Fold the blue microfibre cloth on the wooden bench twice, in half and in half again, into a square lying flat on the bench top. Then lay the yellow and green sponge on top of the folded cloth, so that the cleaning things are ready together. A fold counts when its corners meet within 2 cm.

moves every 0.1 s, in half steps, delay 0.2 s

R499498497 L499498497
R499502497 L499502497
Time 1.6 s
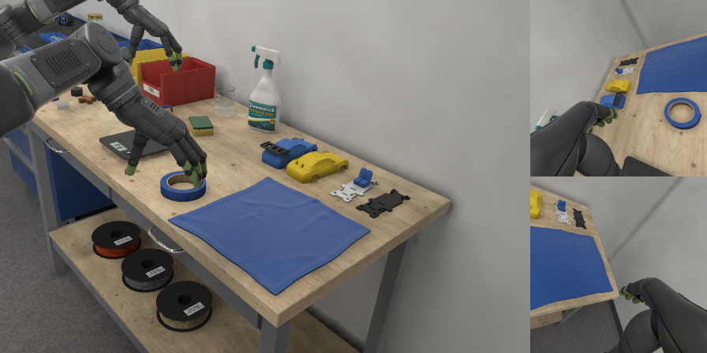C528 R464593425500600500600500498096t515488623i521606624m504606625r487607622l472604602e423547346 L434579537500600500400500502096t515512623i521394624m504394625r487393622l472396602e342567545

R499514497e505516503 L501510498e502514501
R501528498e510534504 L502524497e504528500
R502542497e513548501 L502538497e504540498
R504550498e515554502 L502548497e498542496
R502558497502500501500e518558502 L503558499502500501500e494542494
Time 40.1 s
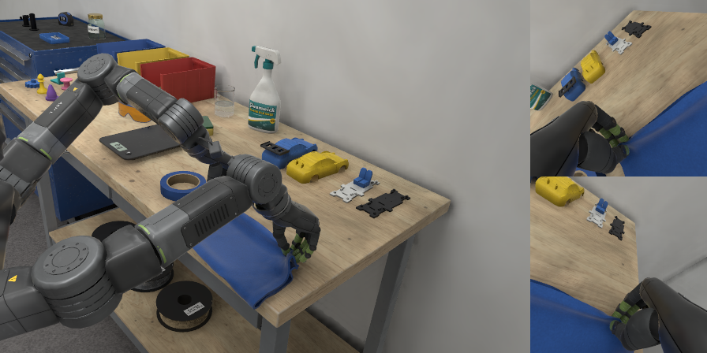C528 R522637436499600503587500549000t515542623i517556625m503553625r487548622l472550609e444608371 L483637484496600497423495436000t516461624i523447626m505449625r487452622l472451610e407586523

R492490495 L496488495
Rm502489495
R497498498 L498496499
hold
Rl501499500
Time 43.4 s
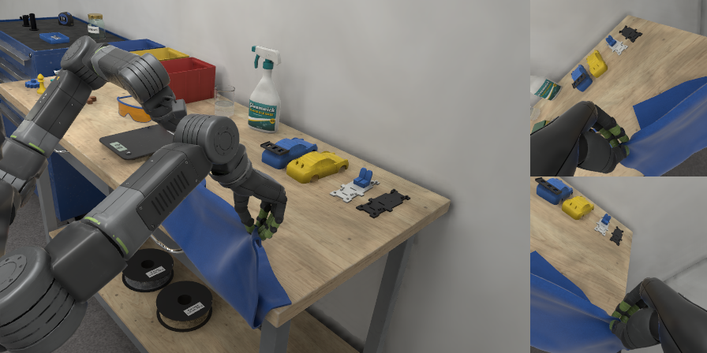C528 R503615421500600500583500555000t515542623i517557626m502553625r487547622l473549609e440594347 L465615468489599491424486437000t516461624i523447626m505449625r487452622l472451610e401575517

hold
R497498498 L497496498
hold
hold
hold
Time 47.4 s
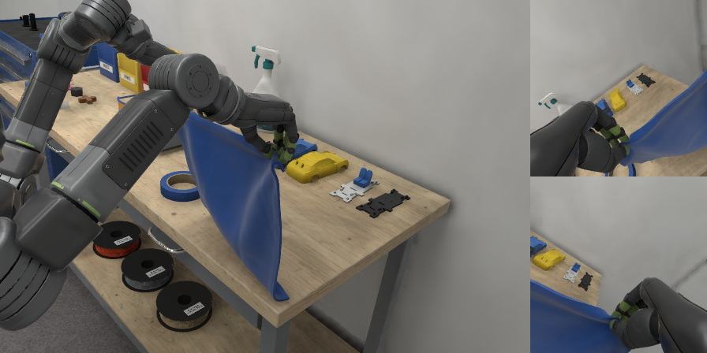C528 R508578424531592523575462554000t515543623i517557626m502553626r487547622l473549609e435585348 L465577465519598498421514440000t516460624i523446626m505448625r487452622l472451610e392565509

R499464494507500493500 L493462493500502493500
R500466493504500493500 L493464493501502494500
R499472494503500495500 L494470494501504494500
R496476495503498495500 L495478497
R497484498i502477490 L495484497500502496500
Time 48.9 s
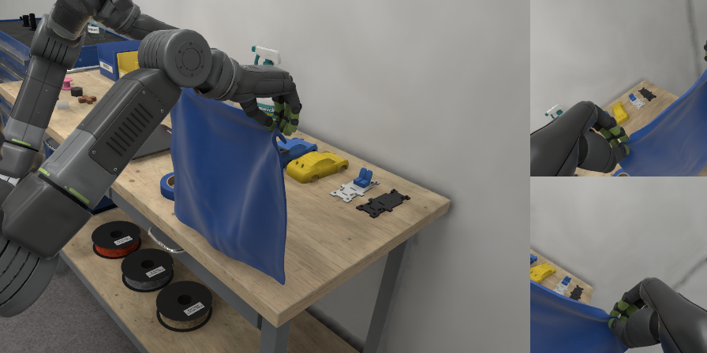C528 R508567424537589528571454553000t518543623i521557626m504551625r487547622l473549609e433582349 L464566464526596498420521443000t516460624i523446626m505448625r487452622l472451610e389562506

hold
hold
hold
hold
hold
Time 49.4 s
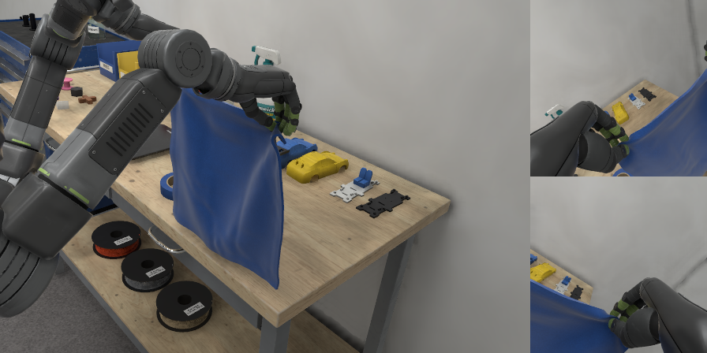C528 R508567424537589528571454553000t518543623i521557626m504551625r487547622l473549609e433582349 L464566464526596498420521443000t516460624i523446626m505448625r487452622l472451610e389562506

hold
hold
hold
hold
hold
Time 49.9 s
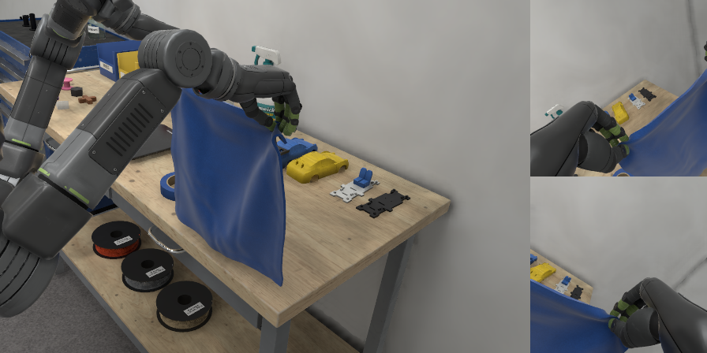C528 R508567424537589528571454553000t518543623i521557626m504551625r487547622l473549609e433582349 L464566464526596498420521443000t516460624i523446626m505448625r487452622l472451610e389562506

hold
hold
hold
hold
hold
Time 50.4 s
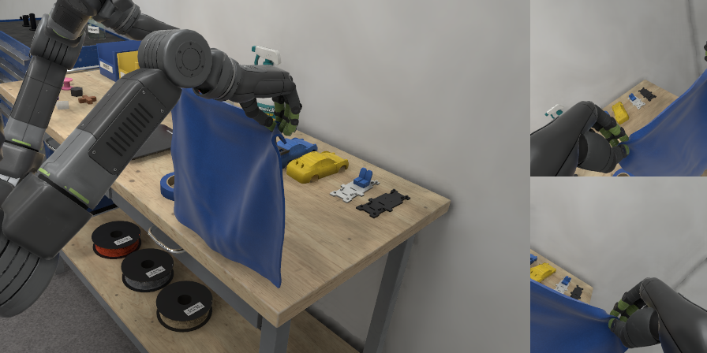C528 R508567424537589528571454553000t518543623i521557626m504551625r487547622l473549609e433582349 L464566464526596498420521443000t516460624i523446626m505448625r487452622l472451610e389562506

R498500499 L498498499
R498502499 L499500502
R501506503 L501502503
R502506504503500499500 L504504505502498501500
R503510507 L506506506
R504512505 L508510510502498501500
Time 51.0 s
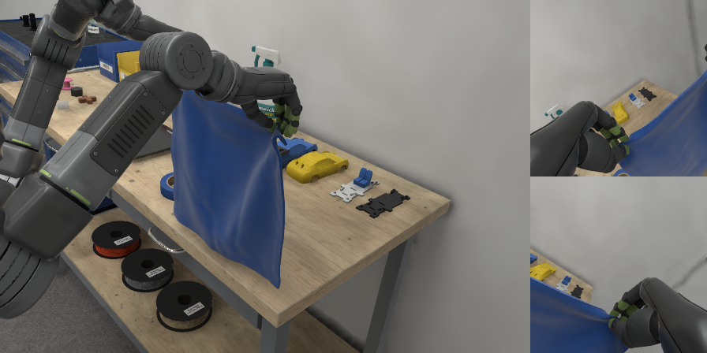C528 R509568425537588528571453553000t518543623i521557626m504551625r487547622l473549609e434583349 L464567465526597499421521443000t516460624i523446626m505448625r487452622l472451610e390563507

R506516509 L509512513502498501500
R507518511501500498500 L512516515502496501500
R509522515 L514518516502496501500
R510522514501500498500 L514520516503496502500
R512522515501500498500 L512520515503496502500
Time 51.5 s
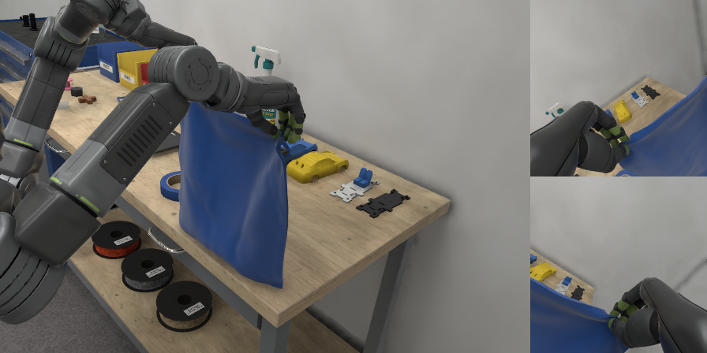C528 R511573427538588529570452552000t518543623i521557626m504551625r487547622l473549609e435585349 L468571468525597501422520441000t516460624i523446626m505448625r487452622l472451610e391564508

R512520515 L510520514502496504500
R514522516501500498500 L510518514502496504500
R514522516502500497500 L512518515501496506500
R513520513 L514518516501496506500
R511518512 L516518515501496506500e519510503
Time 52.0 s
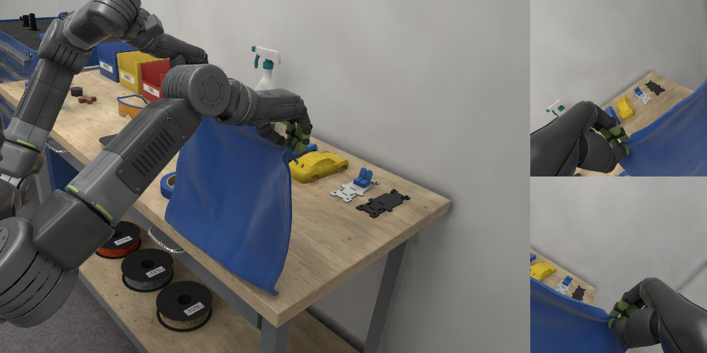C528 R516579432539587530570451552000t518543623i521557626m504551625r487547622l473549609e437589352 L471576473522598503423519439000t516460624i523446626m505448625r487452622l472451610e393566510

R510518514 L515518514501496506500
R510520514 L512518515502496504500
R510518514 L512520515502496504500
R510520511 L511522512502498504500
R510522511 L511522512502498504500
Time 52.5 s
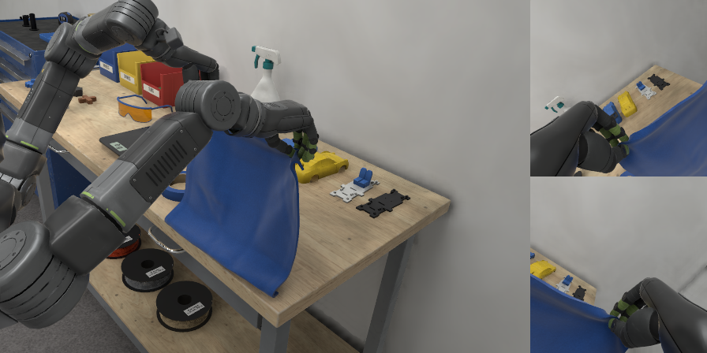C528 R519585436539587530570450552000t518543623i521557626m504551625r487547622l473549609e439591355 L475582477517598505425516436000t516460624i523446626m505448625r487452622l472451610e396568511

R511522509 L510522514502498504500
R510522511 L510524514501498503500
R509522513 L510524511501498503500
R509522515 L511522512501496503500
R509520515e500502519 L511520512501496503500
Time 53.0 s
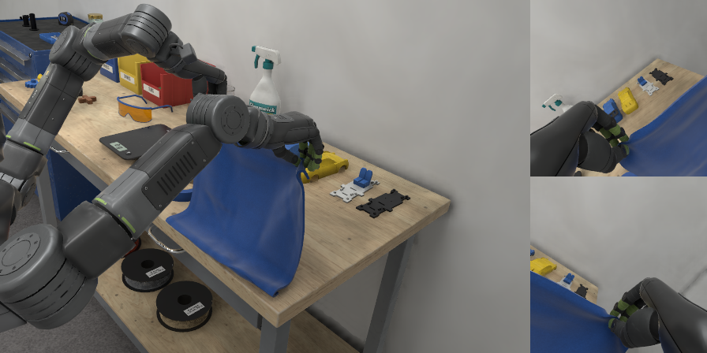C528 R522591439539587530570450552000t518543623i521557626m504551625r487547622l473549609e440594357 L479589481514599507425515435000t516460624i523446626m505448625r487452622l472451610e398570512

R511520512 L513520513500498504500e516512505
R509520513e498502518 L511520512500498504500
R510528514 L510524514500498504500
R513518513 L510520514501498503500
R509518513 L509520513501498503500
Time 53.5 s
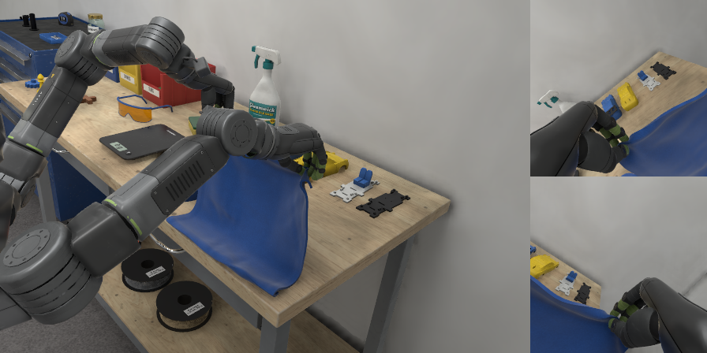C528 R526598443539587530570451552000t518543623i521557626m504551625r487547622l473549609e441596362 L482595484510599507427512433000t516460624i523446626m505448625r487452622l472451610e401573513

R507520511 L507524511500498504500
R509520508 L508520510
R508518505 L507516507499498502500
R505514503 L506510506499498502500
R502508501 L502508504
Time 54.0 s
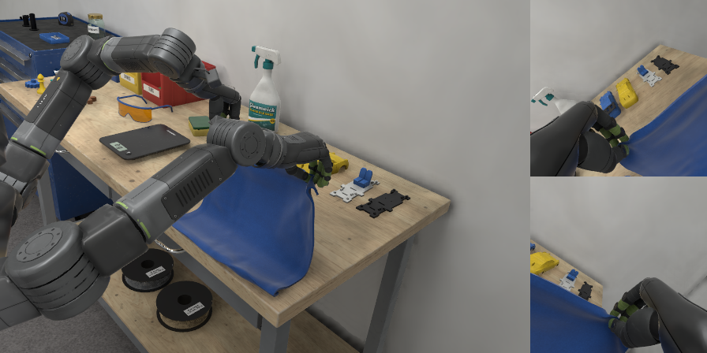C528 R529603446539587530570451552000t518543623i521557626m504551625r487547622l473549609e442599366 L485600488507600507427509432000t516460624i523446626m505448625r487452622l472451610e402575515

R500506500 L502504501
R500504500 L501502498
hold
hold
hold
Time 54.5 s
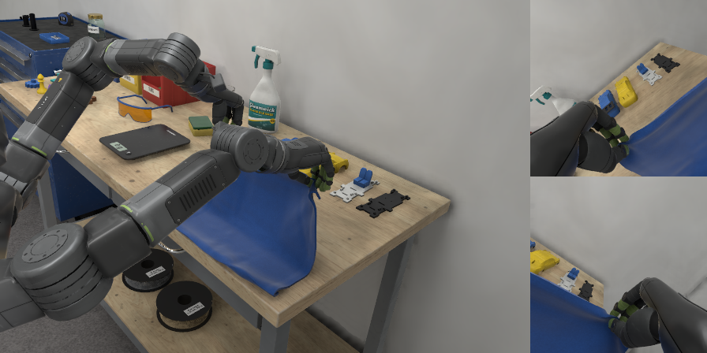C528 R530605447539587530569450552000t518543623i521557626m504551625r487547622l473549609e442600367 L486602488506600506428509431000t516460624i523446626m505448625r487452622l472451610e403575515

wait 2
R497496498
R495496497 L497496498
R494496499
hold
L497498498
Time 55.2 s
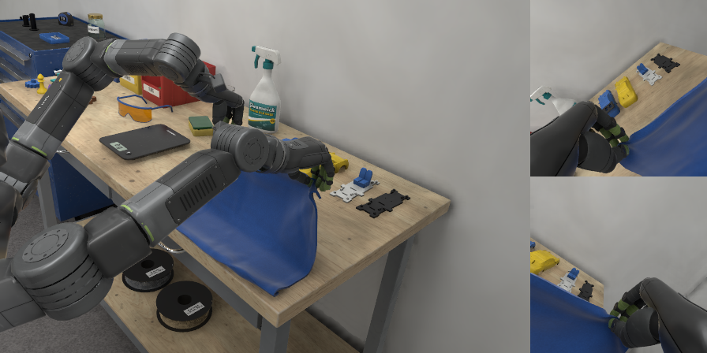C528 R530605447539587530569450552000t518543623i521557626m504551625r487547622l473549609e442600366 L486602488506600506428509432000t516460624i523446626m505448625r487452622l472451610e403575515

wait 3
R497494498501500498500 L499494497
R497490498 L501492498
R499484497502502497500 L502484501
R500478500505502496500 L502476504501500498500
R501474503506500494500 L502472504500500496500
